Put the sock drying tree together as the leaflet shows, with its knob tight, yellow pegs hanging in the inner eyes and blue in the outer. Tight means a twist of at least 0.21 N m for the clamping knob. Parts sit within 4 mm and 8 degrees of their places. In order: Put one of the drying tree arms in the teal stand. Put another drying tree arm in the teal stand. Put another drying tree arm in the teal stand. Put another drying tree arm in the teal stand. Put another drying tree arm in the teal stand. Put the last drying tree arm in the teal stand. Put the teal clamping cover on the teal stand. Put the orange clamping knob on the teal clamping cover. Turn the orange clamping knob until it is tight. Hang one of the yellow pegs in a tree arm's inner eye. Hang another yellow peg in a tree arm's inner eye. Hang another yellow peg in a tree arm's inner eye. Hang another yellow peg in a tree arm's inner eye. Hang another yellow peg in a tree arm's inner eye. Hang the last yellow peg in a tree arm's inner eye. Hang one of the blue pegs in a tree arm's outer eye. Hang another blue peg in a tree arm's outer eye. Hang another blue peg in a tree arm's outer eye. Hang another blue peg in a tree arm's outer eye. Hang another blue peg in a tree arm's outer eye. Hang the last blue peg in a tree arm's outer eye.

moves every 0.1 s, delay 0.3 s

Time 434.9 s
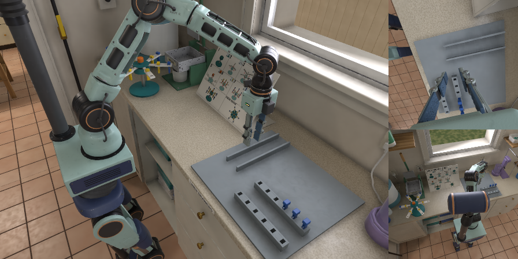C539 R550649424500600500585500553036e470548449

R523505458
R524505457
R523506457500501499500
R521512460
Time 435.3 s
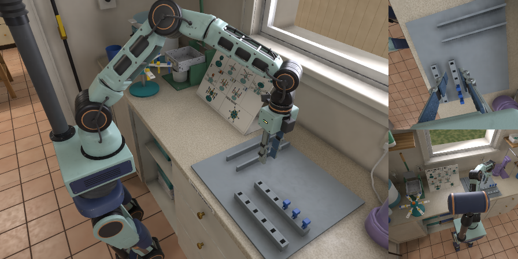C539 R560651404500600499587500550036e482556441

R518518466
R513524477
R508527488
R503522495
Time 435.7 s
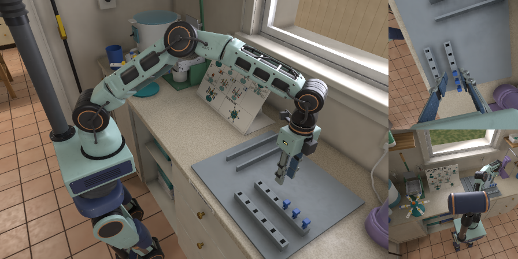C539 R569655386500600500587500549036e492566429

R501515498
R500509500
R500505500
hold
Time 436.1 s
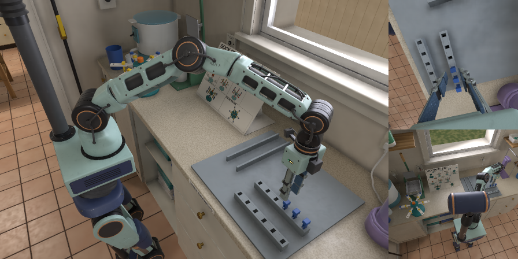C539 R572665381500600500587500549036e498574423

R500501500
hold
hold
hold
